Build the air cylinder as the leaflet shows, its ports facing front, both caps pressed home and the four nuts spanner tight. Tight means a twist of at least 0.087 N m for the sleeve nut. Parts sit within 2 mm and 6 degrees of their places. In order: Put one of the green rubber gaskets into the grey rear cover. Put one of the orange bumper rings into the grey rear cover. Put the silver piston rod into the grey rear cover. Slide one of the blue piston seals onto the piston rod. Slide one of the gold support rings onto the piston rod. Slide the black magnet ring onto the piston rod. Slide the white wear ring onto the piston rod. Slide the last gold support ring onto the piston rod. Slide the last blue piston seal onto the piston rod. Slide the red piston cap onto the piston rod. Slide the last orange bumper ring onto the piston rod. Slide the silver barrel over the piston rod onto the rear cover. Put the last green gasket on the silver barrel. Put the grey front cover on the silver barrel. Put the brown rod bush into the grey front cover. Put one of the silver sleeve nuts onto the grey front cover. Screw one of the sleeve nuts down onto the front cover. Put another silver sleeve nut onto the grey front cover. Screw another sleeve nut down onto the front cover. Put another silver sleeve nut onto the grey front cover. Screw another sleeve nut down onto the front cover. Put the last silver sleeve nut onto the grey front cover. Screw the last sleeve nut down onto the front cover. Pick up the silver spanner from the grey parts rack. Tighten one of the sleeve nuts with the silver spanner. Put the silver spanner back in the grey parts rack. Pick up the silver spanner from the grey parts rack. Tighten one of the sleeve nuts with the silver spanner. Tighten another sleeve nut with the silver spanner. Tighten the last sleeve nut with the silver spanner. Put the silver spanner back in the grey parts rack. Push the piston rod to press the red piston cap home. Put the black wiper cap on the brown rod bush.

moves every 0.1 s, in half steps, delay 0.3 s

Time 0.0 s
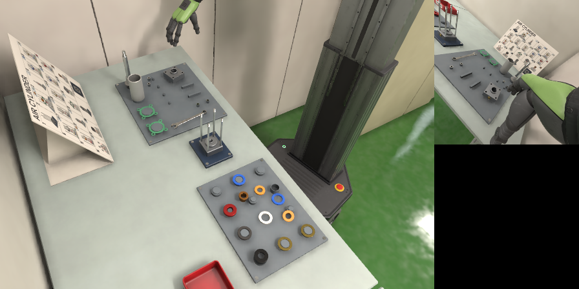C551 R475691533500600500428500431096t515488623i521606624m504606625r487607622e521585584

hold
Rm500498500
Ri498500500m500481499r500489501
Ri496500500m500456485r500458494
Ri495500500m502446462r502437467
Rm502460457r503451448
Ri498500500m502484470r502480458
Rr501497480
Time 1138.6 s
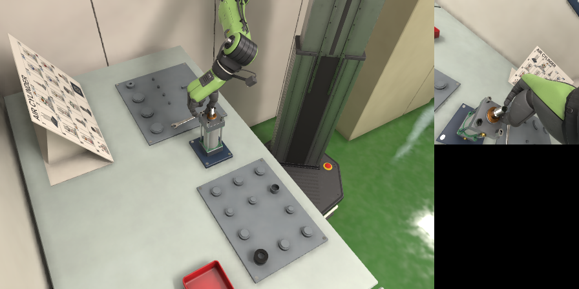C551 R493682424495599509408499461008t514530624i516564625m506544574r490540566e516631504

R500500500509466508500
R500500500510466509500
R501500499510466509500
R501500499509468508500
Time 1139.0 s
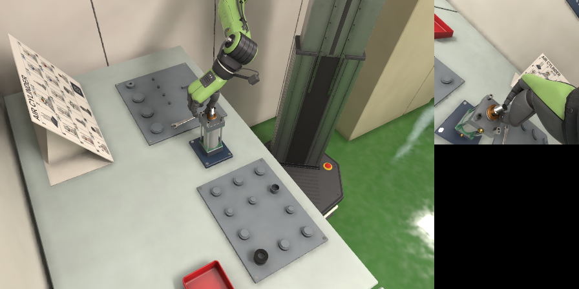C551 R493682424489599513417498444008t515530625i516564625m506544574r490540566e515630507

R501500499508468510500
R503500500509468511500
R503500500509468511500
R503502500509468511500
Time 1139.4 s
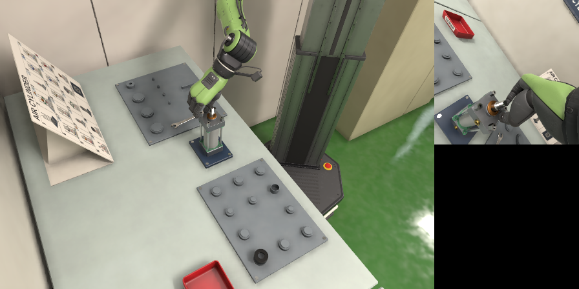C551 R493682424480597516431498428008t515530625i516564625m506544574r490540566e514629508

R504502498509468511500
R506500500509468511500
R504500501509468511500
R504502501508470512500
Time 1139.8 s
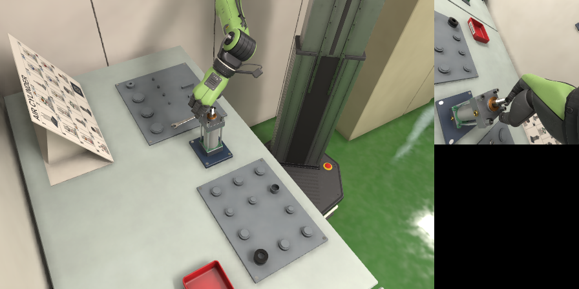C551 R493682424468593516453499412008t515530625i515563625m506544574r490540566e513627511

R503502500508470512500
R504502501508470512500
R504502501506474511500
R503502500505482507500
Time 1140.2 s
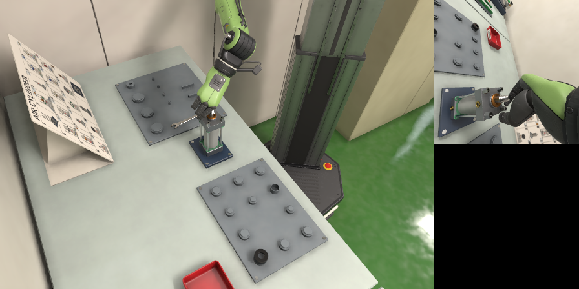C551 R493682424457589514474502404008t515530625i515563625m506544574r490540566e512625514

R501500501502490504500
hold
R500500500500500500500
hold
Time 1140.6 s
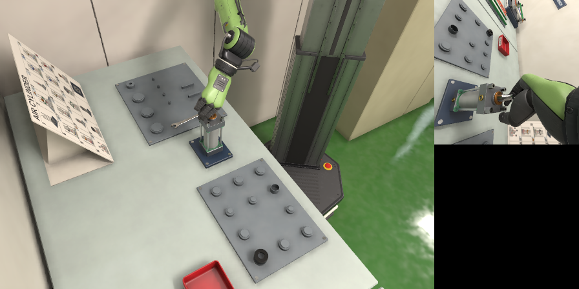C551 R493682424449585510490505401008t515530625i515563625m506544574r490540566e511624515

Rt499505500i500497501
Rt500506500
Ri501495500
Rt501504499i501495499
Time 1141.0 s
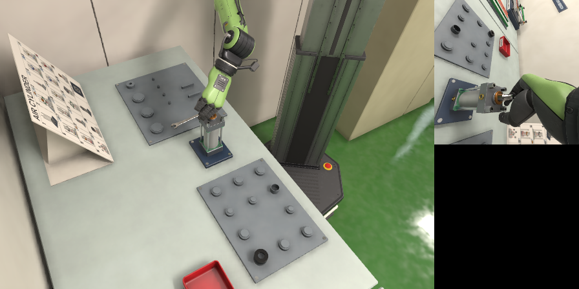C551 R493682424449585509490505401008t515530625i515563625m506544574r490540566e511624515

Rt500507497i501491497m500500498r500500498
R501500499500506497500t501512496i502488496m500500497r500500497
R501500499497514495500t501512496i502488496m500500497
R500498500492524490500m500500497r500500497
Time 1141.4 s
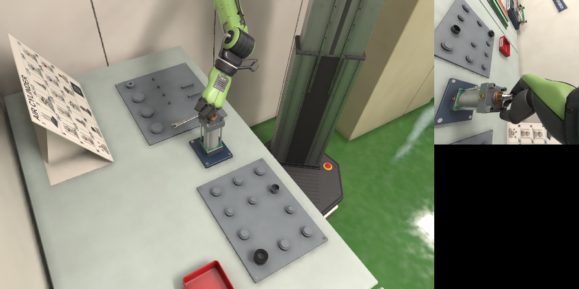C551 R493682424449585509490505401001t515535625i516559626m506544574r490540566e511624515

R499498499492528488500m500500497r500500497
R499498499492532488500m500500497
R499498499492532488500m500500497r500501497
R499498499491532489500
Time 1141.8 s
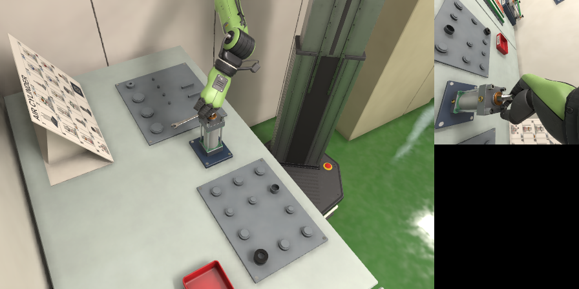C551 R493682424455588512478503402000t515537624i516558625m506544570r490541562e512625514

R497498500491532489500m500500497r500501497
R497498500491532489500
R497498500491532489500t503511497m500500497r500501498
R497498500491532489500
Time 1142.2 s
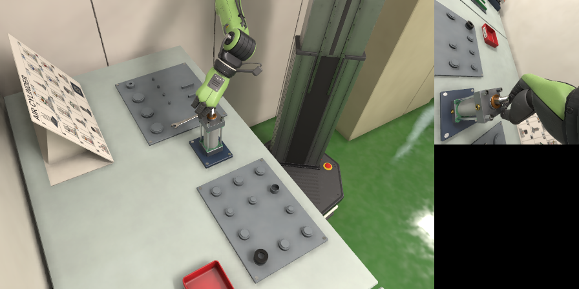C551 R493683424465592516459500409000t514537624i516557625m506544567r490541559e513627512

R499498501491532492500
R499500501491532492500t502510496i502489496m500501499r500501499
R499500501491532492500
R499500501491532492500t500508497i501492497
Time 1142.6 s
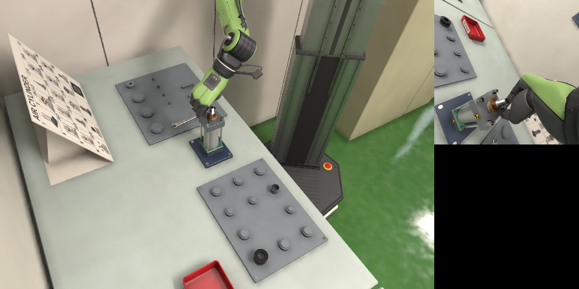C551 R493682424477596516437498422000t515539624i516556625m506544563r490543557e514628509

R499498501491532492500t501507498
R499498501491532492500t501508497i501490496
R499498501493532493500
R499498501493528493500i502491497
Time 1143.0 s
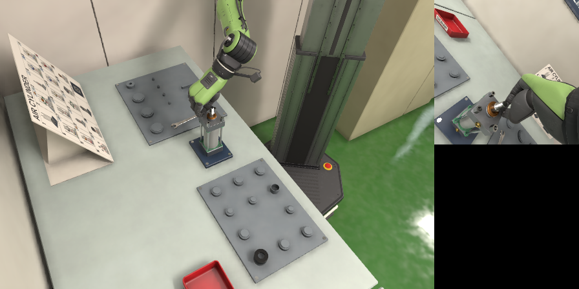C551 R493683424487598514420498439000t515540623i516555625m506545563r490543556e515630507

R500498500494520497500t501506498i501493498
R500498500496510499500t500502499i500498499
Rt500499500i500501500
Rt501498500i500502500
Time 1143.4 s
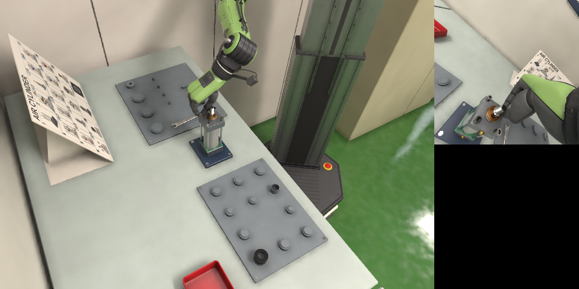C551 R493683424494599510409499458000t515540623i517555625m506545563r490543556e516631505

Rt501497500i500503500
Rt500496500i499504500
hold
Rt500496500i499503500m500499505r500498504
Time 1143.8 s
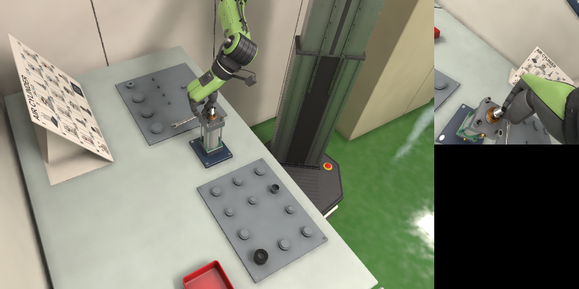C551 R493682424495599509408499460000t515537623i516557625m506545563r490543556e515631505

Rt500496501i499503500m500498507r500497506
R501500501503494503500m500499504r500497507
R503500500506484503500m500498504r500499506
R501500499506476505500t501499500i500501500m500499504
